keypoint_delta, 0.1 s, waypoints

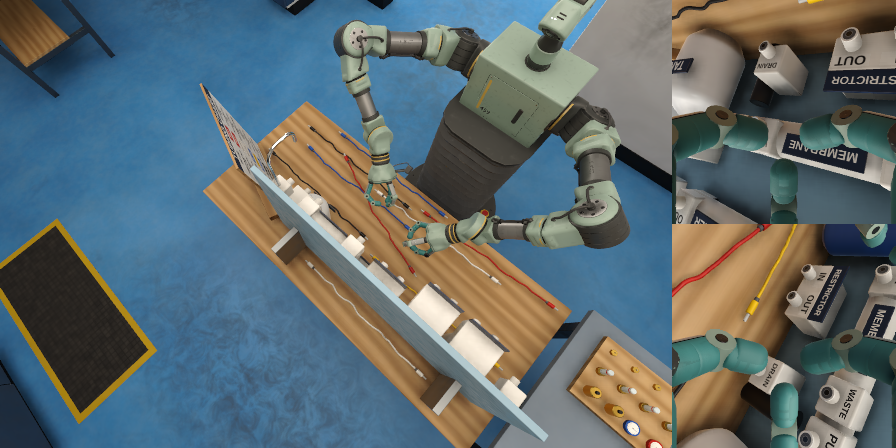R 113 1081 440, 12 68 -73, -52 -58 -63, 24, tips 0 -20 133, 17 10 133, -17 10 133. L 181 1083 305, -74 67 3, 51 59 -63, 23, tips 0 20 133, 17 -10 132, -17 -10 132. Base. Camera 1301, -5 94 33, 100 5 0

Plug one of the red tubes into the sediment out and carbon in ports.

R499517520472521525467535531t500500500i500500500m500500500 L508526519546527477529537449t500500500i500500500m500500500 B500500500
